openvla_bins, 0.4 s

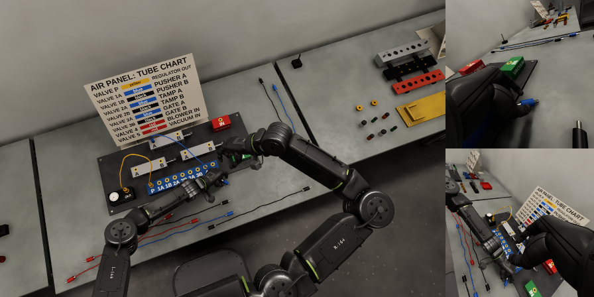R 12 43 880, -24 64 73, -82 -53 20, 14, tips 13 21 104, 13 58 105, 5 37 62, -8 34 55, -18 33 50. L 7 137 1221, 44 35 82, -45 88 -13, 11, tips 13 -23 104, 13 -56 105, 6 -37 63, -8 -34 55, -17 -33 49. Base. Camera 1220, -1 -35 -94

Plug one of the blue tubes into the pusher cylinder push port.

128 129 127 128 128 128 44 128 128 128 128 128 128 128 128 128 128 128 128 128 128 128 128 130 129 128 128 129 13 128 123 128 128 130 128 128 128 128 128 128 128 128 128 128 128 128 128
